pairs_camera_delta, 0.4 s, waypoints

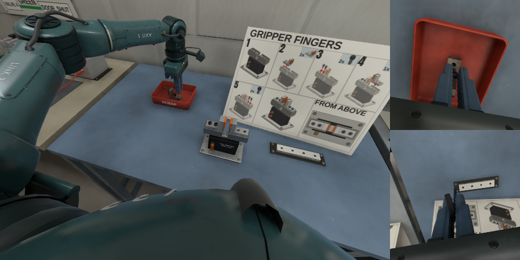R 364 -19 241, 0 65 76, -98 -17 14, 5. L -64 -168 627, 0 64 77, -30 73 -61, 9. Base. Head 17 50. Camera 1279, 0 -64 -76

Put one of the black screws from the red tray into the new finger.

R: position x=+0 y=+0 z=+0 grip=-5 | L: position x=+33 y=-2 z=-74 grip=-8
